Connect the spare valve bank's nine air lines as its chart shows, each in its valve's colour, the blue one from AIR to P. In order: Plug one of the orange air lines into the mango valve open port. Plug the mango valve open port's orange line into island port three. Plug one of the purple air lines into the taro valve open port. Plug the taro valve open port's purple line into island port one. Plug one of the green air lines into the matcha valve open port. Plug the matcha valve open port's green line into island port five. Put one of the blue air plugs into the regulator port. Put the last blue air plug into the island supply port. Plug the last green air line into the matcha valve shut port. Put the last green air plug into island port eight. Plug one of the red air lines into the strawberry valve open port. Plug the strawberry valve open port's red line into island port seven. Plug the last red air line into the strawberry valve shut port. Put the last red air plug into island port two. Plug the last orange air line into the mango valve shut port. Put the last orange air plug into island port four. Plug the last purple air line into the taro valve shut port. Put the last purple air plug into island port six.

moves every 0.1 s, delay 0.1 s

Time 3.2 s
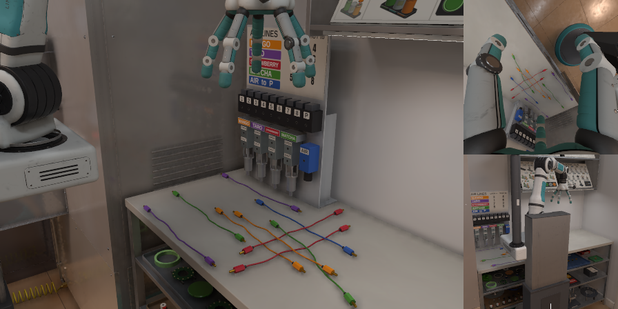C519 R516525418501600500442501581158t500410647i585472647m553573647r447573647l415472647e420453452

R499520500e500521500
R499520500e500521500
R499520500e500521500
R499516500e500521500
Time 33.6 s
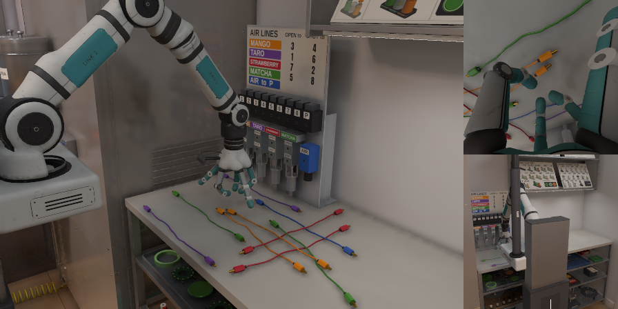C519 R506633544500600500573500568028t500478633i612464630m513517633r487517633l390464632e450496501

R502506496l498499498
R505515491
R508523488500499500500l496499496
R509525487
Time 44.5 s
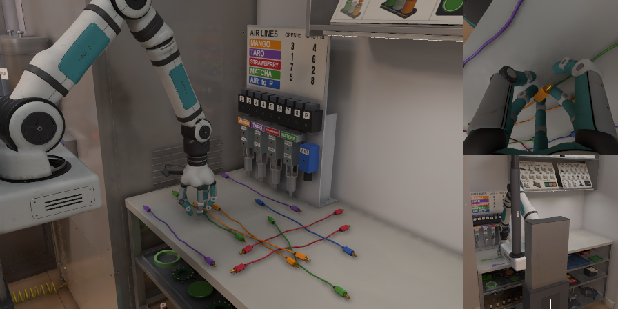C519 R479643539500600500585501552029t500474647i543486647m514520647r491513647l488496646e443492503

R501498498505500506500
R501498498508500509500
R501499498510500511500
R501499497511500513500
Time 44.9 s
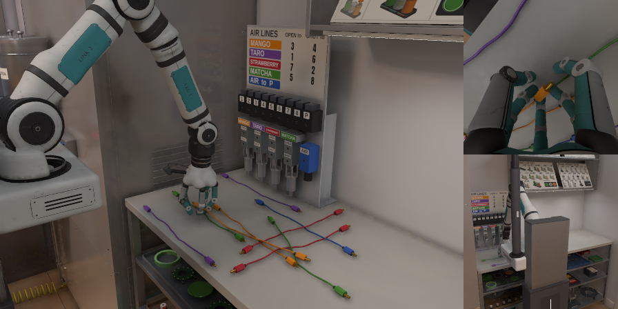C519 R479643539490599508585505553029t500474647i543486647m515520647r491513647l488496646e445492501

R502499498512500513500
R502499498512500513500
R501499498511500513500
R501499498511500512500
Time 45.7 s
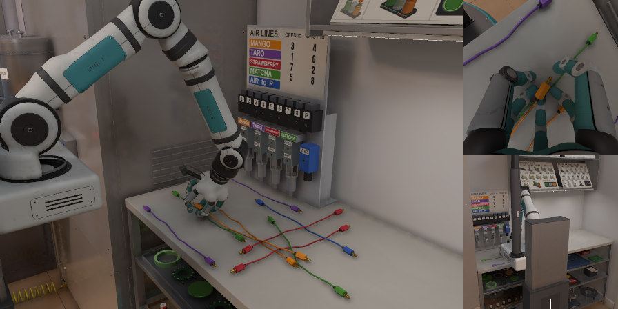C519 R479642539456581537581518556029t500474647i543486647m515520647r491513647l488496646e461502492

R500499498505500506500
hold
hold
hold
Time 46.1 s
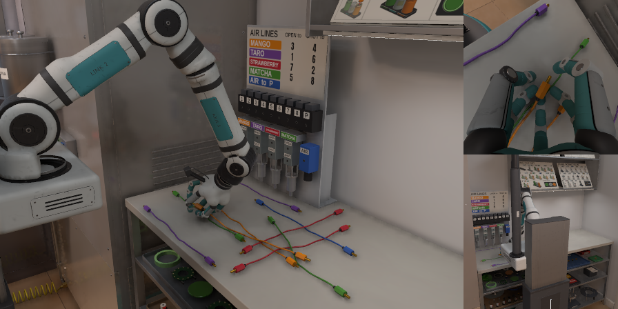C519 R479642538450576542579520557029t500474647i543486647m515520647r491513647l488496646e465506491

hold
hold
Rt500510500i490503500m495493500
Rt500512500i492502502
Ri492502502m495493500
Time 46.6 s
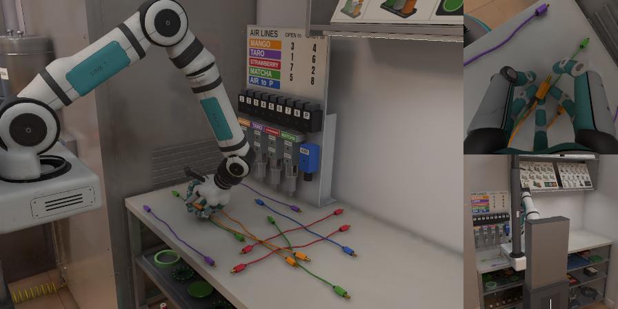C519 R479642538450576542579520557027t500476647i541487647m514519647r491513647l488496646e465506491

Ri492503502m495493500
Ri492503501m495493499
Ri492503501
Ri492503501m496494499
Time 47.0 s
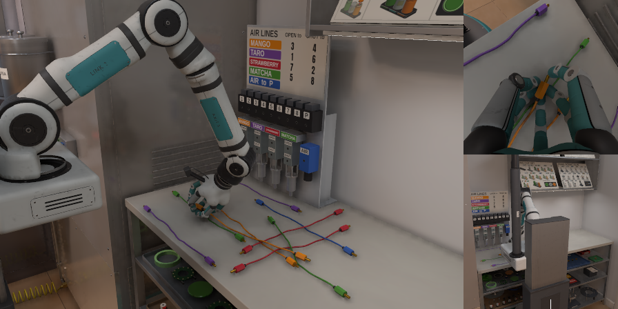C519 R479642538450576542579520557013t500485647i531490650m508511648r491513647l488496646e465506491

Rt500501500i492503501m495492498
Rt500503499i492502500
Rt500504499i491502500m495491496
Rt500506498i489502498m496492495
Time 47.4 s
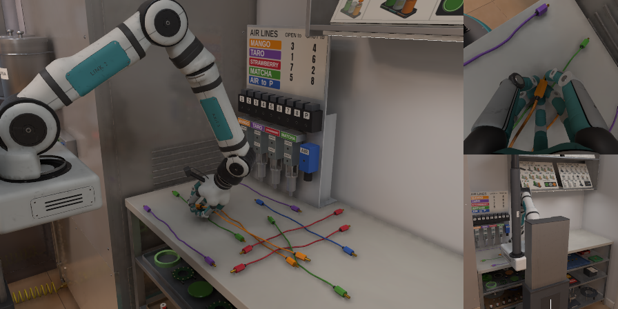C519 R479642538450576542579520557010t500484648i523493652m504506648r490513647l488496646e465506491

Rt500507497m499495497
Rt500508495m504500499
Rt500504499i499499499m501499498r503497500l504502500
Rt500512498i495501497m502498498r506492498l508503498
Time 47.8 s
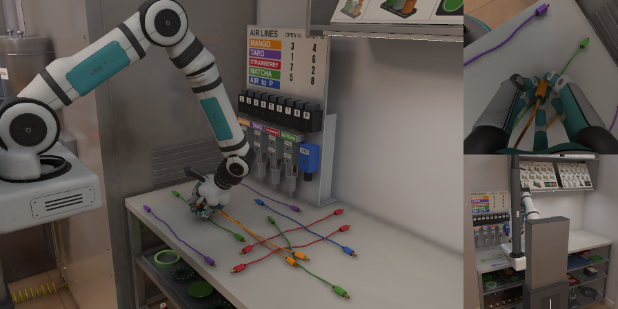C519 R479642538450576542579520557010t500487646i521494652m504508648r490513647l488496646e465506491

Rt500513498i482505492m500494496r506492497
Rt500513498m498490494r506492497
Rt500515494m495485491
Rt500515491i483503493
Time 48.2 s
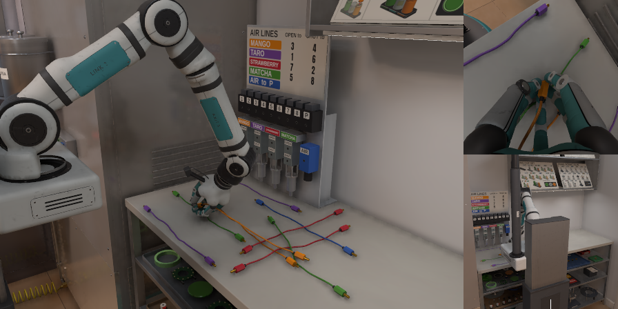C519 R479642538450576542579520557007t500491649i521495652m506511648r493510648l491498647e465506491

Rt500510491
Rt500502495
hold
hold
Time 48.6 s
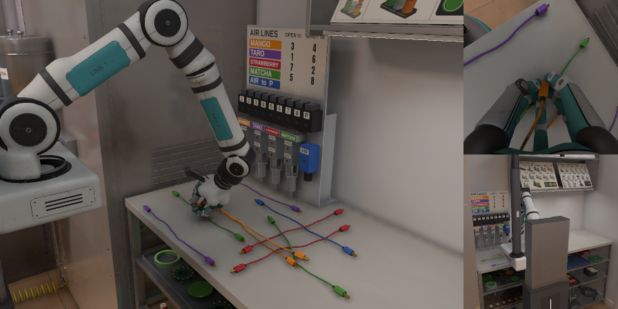C519 R479642538450576542579520557006t500490648i520495652m506509647r493509648l491498647e465506491

hold
hold
Rt500503499i488503495m498491495r503498497l502501498
Rt500489499i508497500m505507501r496506501l497500499
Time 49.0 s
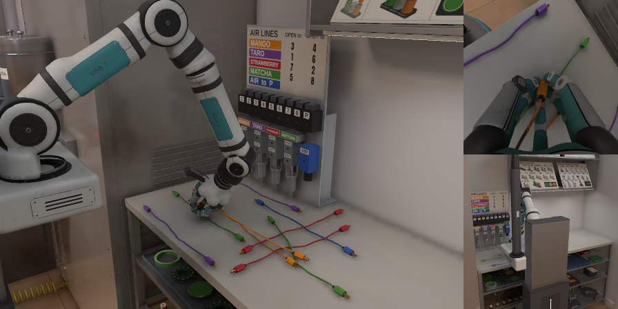C519 R479642538450576542579520557006t500487648i520495652m505507646r493509648l491496647e465506491

Rr497506500
Rt500489498i508497500m505507500r499503499
Rt500487498i508497499m505507500
Rt500493500i509497500m505507500
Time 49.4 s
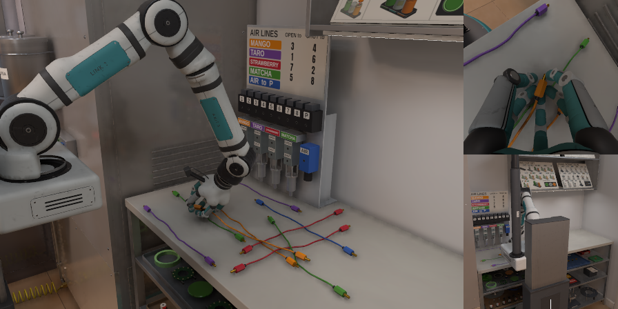C519 R479642538450576542579520557021t500477647i526492651m509513646r490513647l488496646e465506491

Rt500498501i511496500m505506500
Rt500502501i509497501m503504500
hold
hold
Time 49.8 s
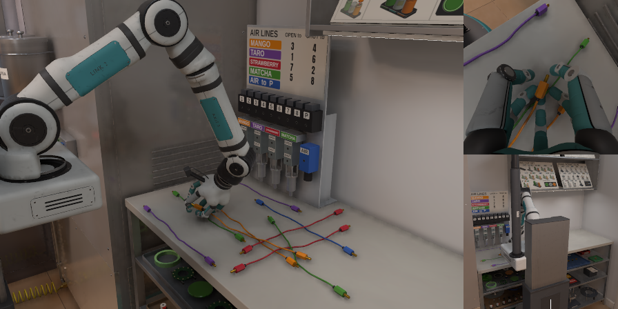C519 R479642538450576542579520557031t500471647i537488651m514520646r491513647l488496646e465506491

R499499499498500497500
R498499500495500494500
R497498501492500490500
R497498501489500487500
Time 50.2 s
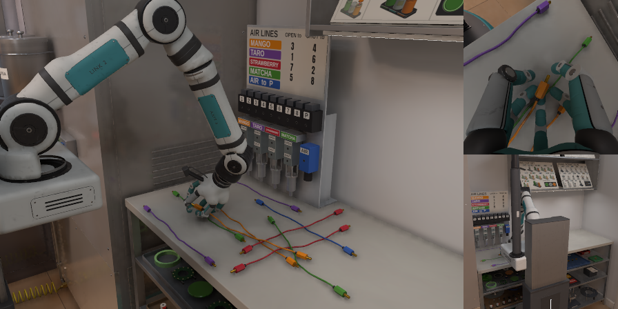C519 R479642538453579539580519557031t500471647i539488652m515521646r491513647l488496646e463504492

R497498501488500486500
R497498501488500486500
R497498501488500486500
R497498501488500487500
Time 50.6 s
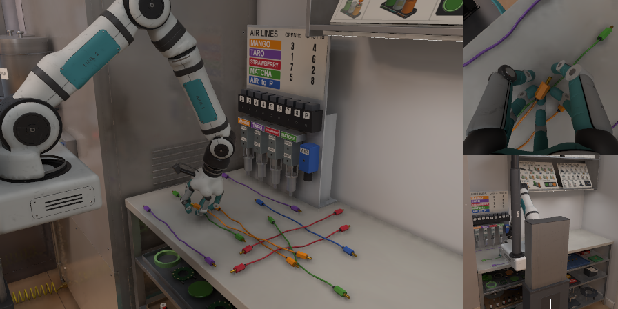C519 R478642539471592525583512554031t500471647i540488652m515521646r491513647l488496646e454496495

R498498501489500488500
R498499501491500489500
R498499500493500491500
R499499500495500494500
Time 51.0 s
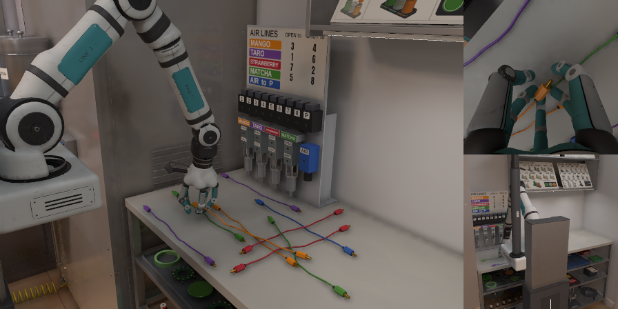C519 R478642539489599509585505553031t500471647i540488652m515521646r491513647l488496646e446492500

R499499499497500497500
hold
hold
hold
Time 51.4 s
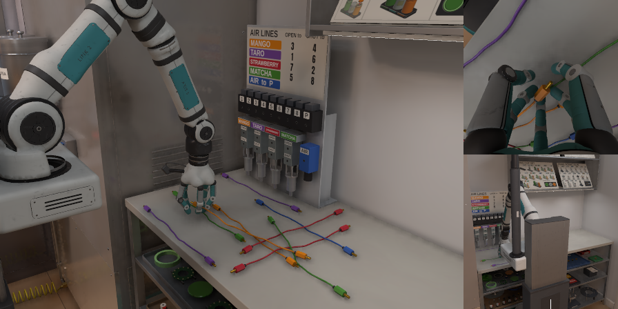C519 R478642539494600504585503552031t500471647i540488652m515521646r491513647l488496646e444492502

R500499498503500503500
R501499498505500506500
R502499497508500510500
R502499497511500513500
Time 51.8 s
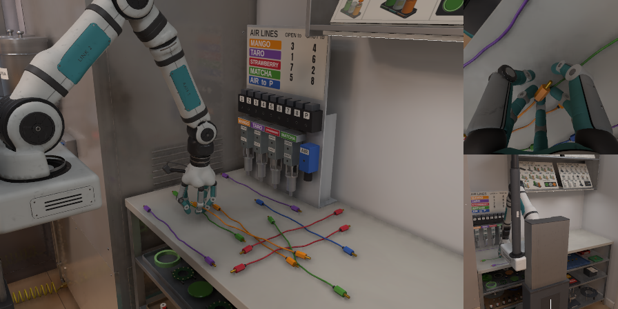C519 R478642539490599508585504552031t500471647i540488652m515521646r491513647l488496646e445492500

R502500497513500514500
R502500497513500514500
R502500497512500514500
R503500497512500513500
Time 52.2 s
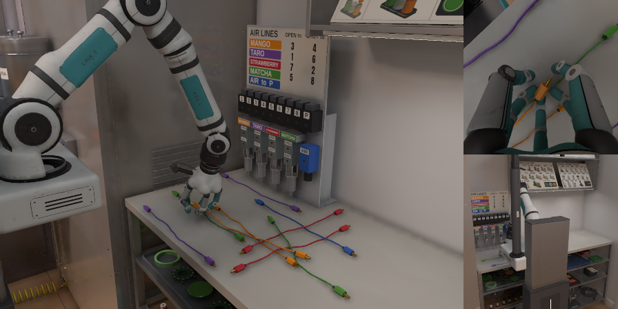C519 R478642539470592524583512554031t500471647i540488652m515521646r491513647l488496646e454496496

R503500497511500512500
R502500497510500511500
R501500497508500508500
R500500498505500506500
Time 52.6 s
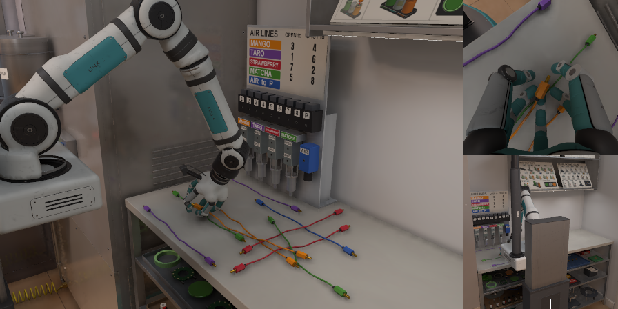C519 R479642539454580538580519557031t500471647i540488652m515521646r491513647l488496646e463503492

R500500499503500503500
hold
R499499499
hold
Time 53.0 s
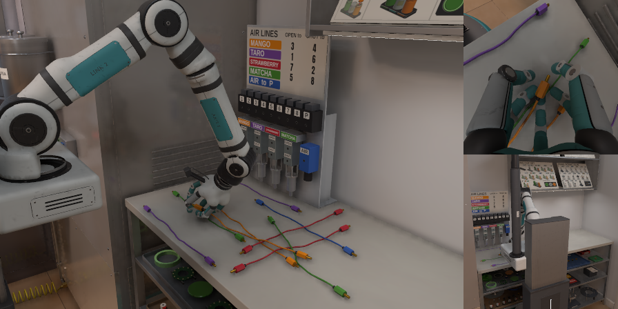C519 R479642538450576542579520558031t500471647i540488652m515521646r491513647l488496646e465506491

hold
hold
hold
Rt500514500i482505495m495493500
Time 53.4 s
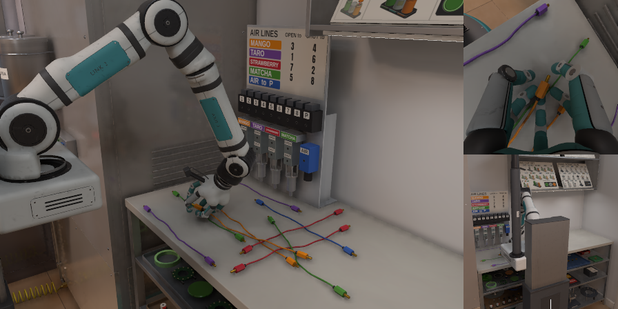C519 R479642538450576542579520558031t500471647i540488652m515521646r491513647l488496646e465506491

Ri490503500
Ri491503500m495493500
Ri492503500m495493500
Ri489503498m495493500
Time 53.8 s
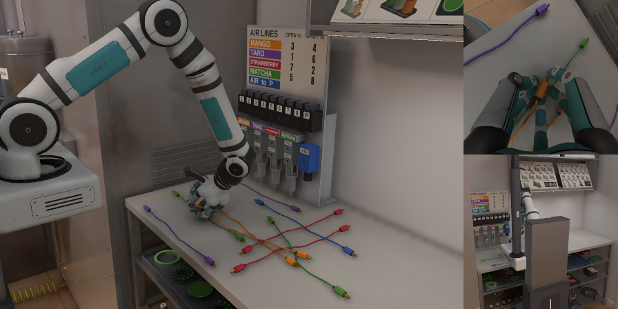C519 R479642538450576542579520558017t500484647i529491651m510515646r491513647l488496646e465506491

Rt500501500i488504497m495493499
Ri488504497m495493499l502500500
Rt500503499i488504497m496493499l503501500
Rt500504498i487504496m497492498l505502499
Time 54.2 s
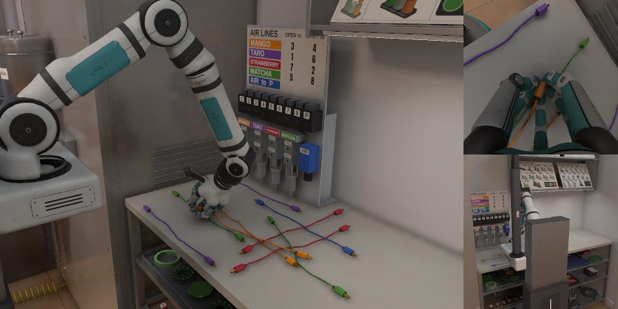C519 R479642538450576542579520558014t500484647i520494650m506511648r490513647l487496647e465506491

Rt500505497i487504494m497488495l507503498
Rt500506497m496485493r501499499l509503496
Rt500507496i488504494m497483491r502499498l510503494
hold
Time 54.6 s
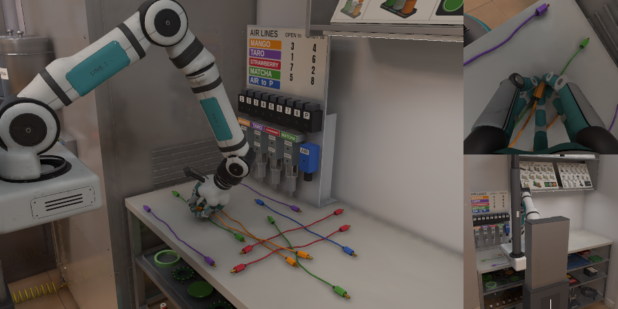C519 R479642538450576542579520558013t500485647i517494650m505510649r490514647l487496649e465506491

Rt500508500i497502497m499496497r505494500l506502497
Rt500512499i484506492m499494496r505493500l514505492
Rt500513498r504494499
Rt500516495m498491495r503496498l513503493
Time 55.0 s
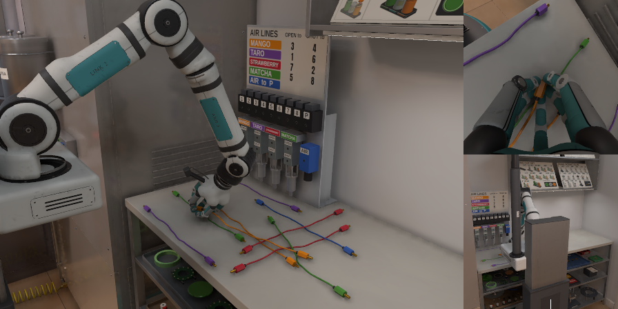C519 R479642538450576542579520558011t500487649i519495650m506512649r492512648l488497648e465506491

Rt500518492i483503492l513501493
Rt500519488i483502492m498490495
Rt500513490l513499494
hold
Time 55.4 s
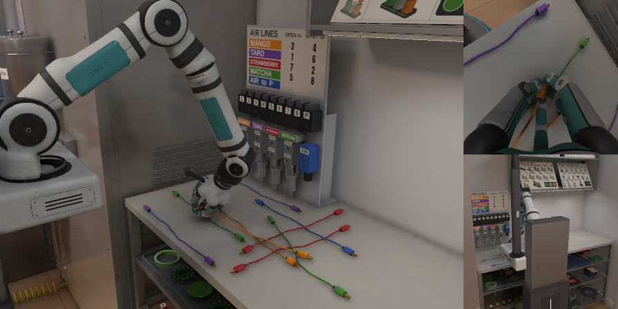C519 R479642538450576542579520558011t500493648i513495649m507517650r492513649l490500646e465506491

Rt500497498i489504494
Rm497489495
Rt500500499i490506494m497491495
Ri490508494m497494496r502497498
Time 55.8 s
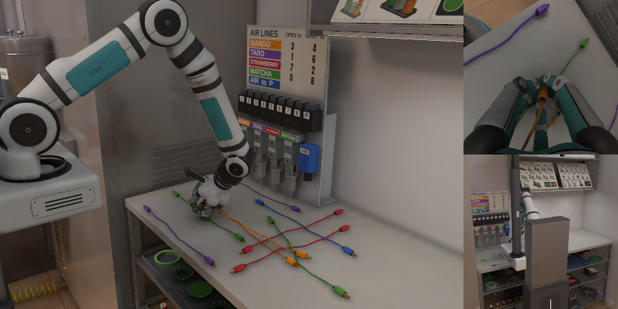C519 R479642538450576542579520558012t500489647i512492649m508515649r492512648l491498647e465506491

Rt500503500
Rm498494497r502498499
hold
Rt500497499i500501499m503504500r497503499l499499499
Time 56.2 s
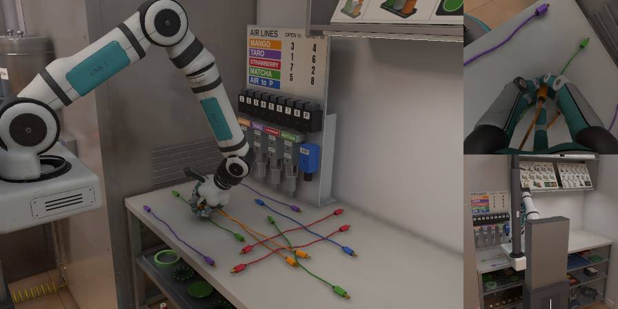C519 R479642538450576542579520558012t500490648i513493649m507515649r492511648l491497647e465506491

Rt500489499i508497500m505506500r494506500l498499500
Rt500489499m505507500r494506500l498499500
Rt500488500i508497500r498503499
Ri509497500m500500501r502498499
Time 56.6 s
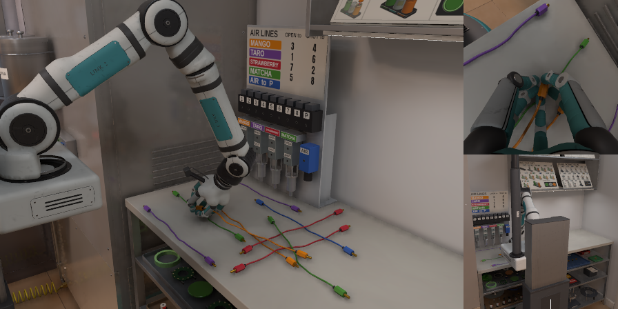C519 R479642538450576542579520558026t500481647i518491648m511520649r487516648l489497647e465506491

Ri511496501m498497500r503497499
Ri513496502r503497500
Ri513496502
Rm499499500
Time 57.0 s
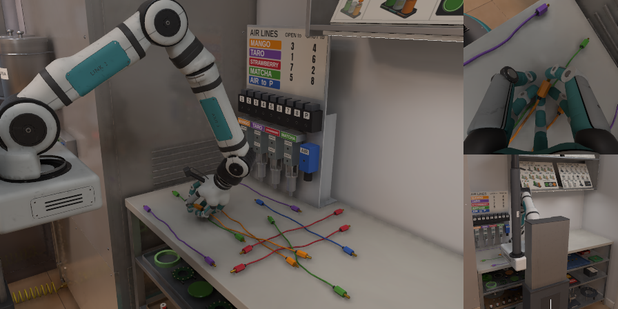C519 R479642538450576542579520558029t500474647i530487649m511520649r489515647l489496647e465506491

Rr501499499
hold
hold
hold
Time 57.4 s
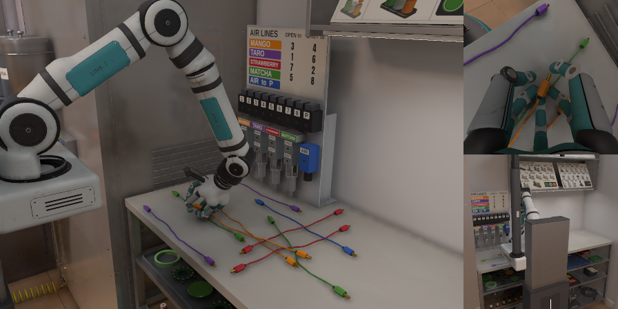C519 R479642538450576542579520558027t500474647i538485650m510519649r490513647l489496647e465506491

R499499499497500498500
R498499500494500494500
R497498501492500490500
R497497501489500487500
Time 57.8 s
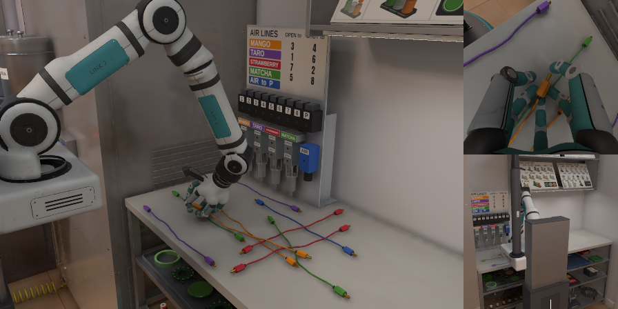C519 R479642538453579539580519557027t500474647i538485650m510519649r491513646l489496647e463504492

R497497501488500486500
R497498501488500486500
R497499501488500486500
R497498501488500486500
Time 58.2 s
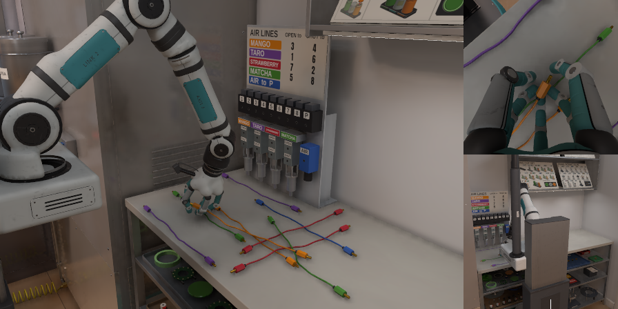C519 R478642539471592524583512554027t500474647i538485650m510519649r491513646l489496647e454496495

R498498501490500488500
R498499501491500489500
R499499500493500491500
R499499500495500494500
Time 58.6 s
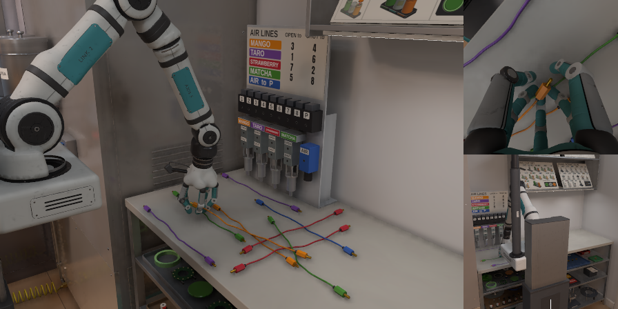C519 R478642539489599509585505553027t500474647i538485650m510519649r491513646l488496647e446492500

R499499499497500497500
hold
hold
R500499498502500503500
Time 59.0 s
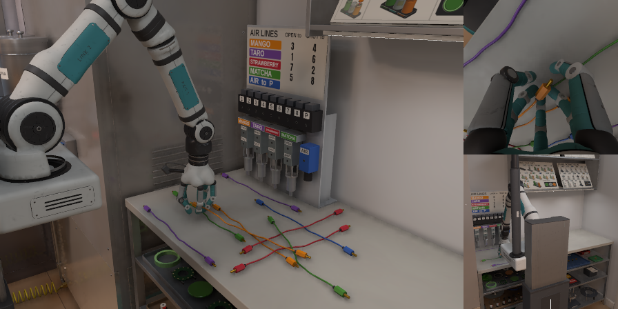C519 R478642539495600504585502552027t500474647i538485650m510519649r491513646l488496647e444492502

R501499498505500506500
R502499497509500510500
R502500496511500513500
R502500497512500514500
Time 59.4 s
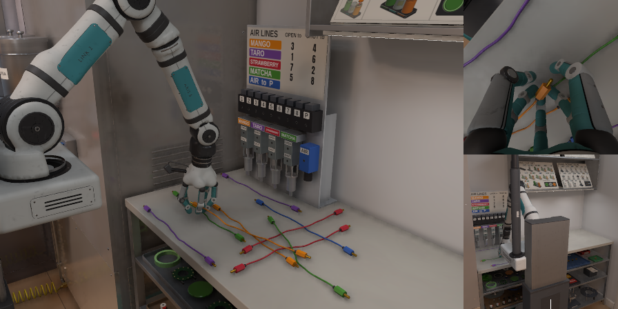C519 R478642539486598511585506553027t500474647i538485650m510519649r491513646l488496647e447492499

R502500498513500514500
R502500497513500514500
R503500497512500514500
R503500497511500512500
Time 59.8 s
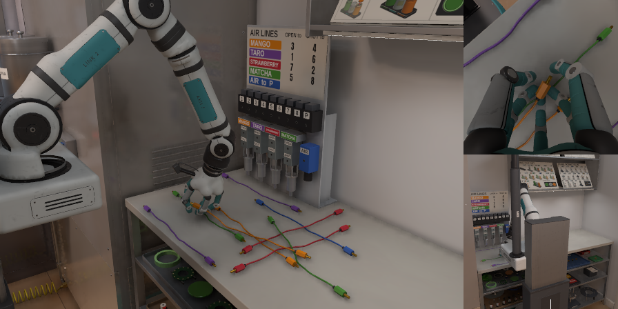C519 R478642539466590528583514555027t500474647i538485650m510519649r491513646l489496647e456498495

R502500497510500510500
R500500497507500508500
R500500498505500506500
R500500499503500504500
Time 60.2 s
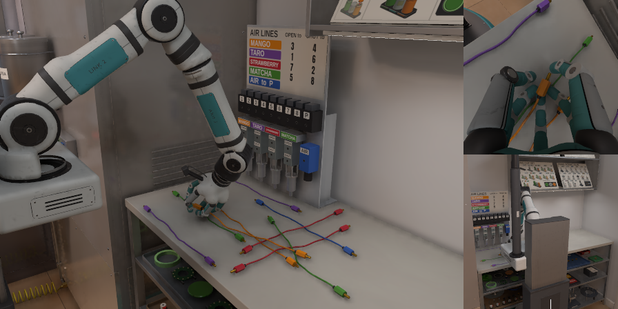C519 R479642538453578540580519557027t500474647i538485650m510519649r491513646l488496647e464504491

hold
hold
hold
Rt500512499i487507498m498491499
